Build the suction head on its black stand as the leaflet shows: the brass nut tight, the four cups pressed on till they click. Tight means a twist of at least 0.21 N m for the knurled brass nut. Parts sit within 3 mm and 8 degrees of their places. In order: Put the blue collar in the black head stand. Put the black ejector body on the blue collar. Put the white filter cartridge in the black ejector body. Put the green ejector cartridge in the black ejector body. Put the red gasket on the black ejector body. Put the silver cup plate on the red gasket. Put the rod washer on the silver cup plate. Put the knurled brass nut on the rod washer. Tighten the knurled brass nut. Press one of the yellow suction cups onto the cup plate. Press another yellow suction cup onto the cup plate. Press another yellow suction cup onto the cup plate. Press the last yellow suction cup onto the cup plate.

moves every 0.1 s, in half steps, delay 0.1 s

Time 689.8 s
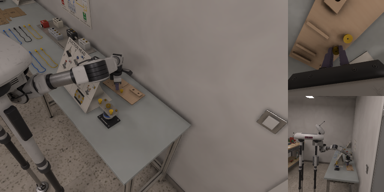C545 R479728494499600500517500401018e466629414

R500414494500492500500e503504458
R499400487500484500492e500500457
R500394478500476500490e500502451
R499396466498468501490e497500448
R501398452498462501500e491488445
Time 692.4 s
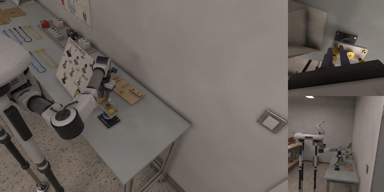C545 R467700442500600500594500465020e450642354

R500516500
R500514500
R500514500
R500510500
R500504500
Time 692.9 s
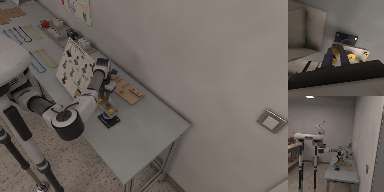C545 R467702442500600500594500465020e450643354

R500496500
hold
R500494500
hold
hold
R500494500500500500512
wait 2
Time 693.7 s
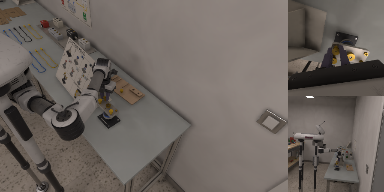C545 R467702442500600500594500465020e450643354

hold
hold
hold
hold
hold
R500474500
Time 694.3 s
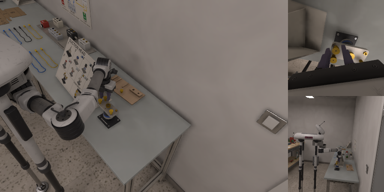C545 R468701442500600500594500465032e450642354

R501444504
R511418511
R521408520
R533408534
R544414547
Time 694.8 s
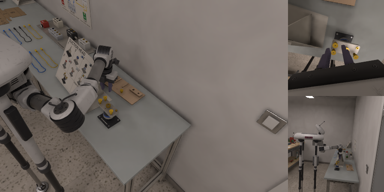C545 R472681446500600500594500465032e451633359

R552430561
R558448570
R557480579
R555510584
R544546579
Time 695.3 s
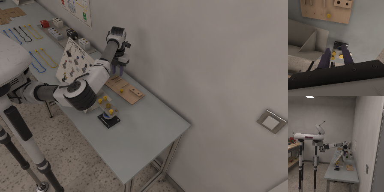C545 R484671463499600500594501465032e458627375

R530572572
R517592560
R506600549501500497500
R498606539
R494606535
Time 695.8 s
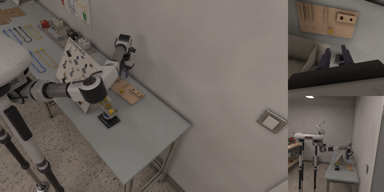C545 R490691479500600500594500465032e466635391

R490606530
R488604524
R487590520
R489570515
R492540507
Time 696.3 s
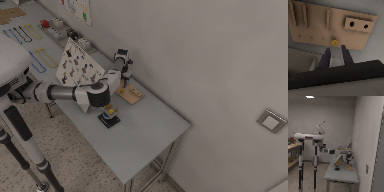C545 R488716486500600500594500465032e469648397

hold
hold
hold
R503522501
R504542500
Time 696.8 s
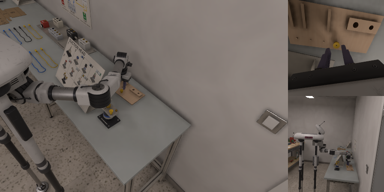C545 R487720486500600500594500465032e470650398

R504546499
R502534499
R500518500
hold
hold
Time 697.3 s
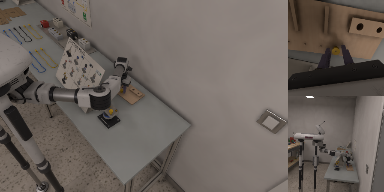C545 R488728486500600500594500465032e470654399

R500500500500500500484
hold
hold
hold
hold
hold
